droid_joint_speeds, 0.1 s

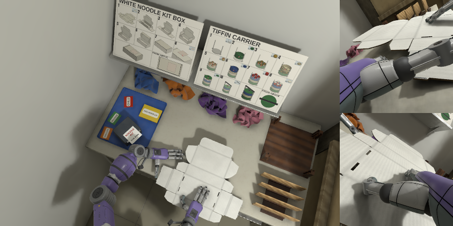R joints 35 17 -56 110 -34 -69 67, 449 4 765, 37 5 -93, 93 -3 37, 79, tips 83 55 89, 27 143 97, 4 156 99, -18 145 98. L joints 63 42 -38 61 102 -56 -66, 572 256 769, 6 -24 -97, -61 76 -23, 96, tips 123 -3 33, 27 -143 97, 4 -153 102, -18 -145 98. Torso joints 421. Base. Camera 276 47 2332, 33 20 -92, 50 -86 -1

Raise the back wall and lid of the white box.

[0.00, 0.00, 0.00, 0.01, -0.01, -0.01, 0.00, 0.19, -0.006, 0.013, 0.005, 0.000, 0.000, 0.000, 0.000, 0.000, 0.000, -0.002, 0.017, -0.028, 0.25, -0.36, -0.14, -0.19, -0.27, 0.10, 0.22, 0.00, 0.000, 0.000, 0.000, 0.000, 0.000, 0.000, 0.000, 0.000, 0.000, 0.000, 0.000, 0.000, 0.000, 0.000, 0.000, 0.00]
